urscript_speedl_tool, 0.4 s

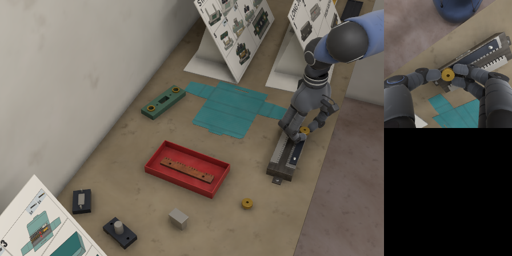R 296 942 958, 0 100 -1, -86 -1 -50, 23, tips 0 -26 159, 15 19 160, -15 19 161. Base. Camera 987, -1 69 72, 100 1 0

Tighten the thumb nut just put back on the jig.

speedl(in_tool([0.000, 0.000, 0.000, 0.00, 0.00, 0.00]), a=5)
rq_move(207)
set_thumb([0.000, 0.003, 0.000])
set_index([0.000, 0.010, 0.000])
set_middle([0.000, 0.009, -0.002])
set_base([0.000, 0.000, 0.000])
